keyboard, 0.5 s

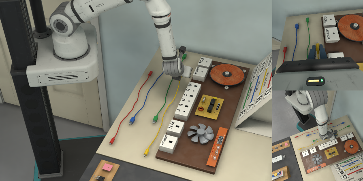R 165 1323 1603, 26 71 65, 93 0 -37, 13. Base. Camera 1399, -2 66 75, 100 4 0

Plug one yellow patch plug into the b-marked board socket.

> d1 r7 s4 k4 l1 x13
